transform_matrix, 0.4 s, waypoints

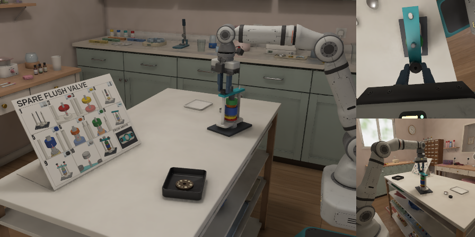R 597 40 190, 0 0 -100, -92 39 0, 29. Base. Camera 261 1426 597, 34 -87 -35, -93 -36 0
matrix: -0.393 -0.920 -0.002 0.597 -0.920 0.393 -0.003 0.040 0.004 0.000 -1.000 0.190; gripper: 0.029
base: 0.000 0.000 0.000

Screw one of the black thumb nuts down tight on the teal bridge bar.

matrix: -0.393 -0.920 0.000 0.597 -0.920 0.393 -0.003 0.040 0.003 -0.001 -1.000 0.190; gripper: 0.023
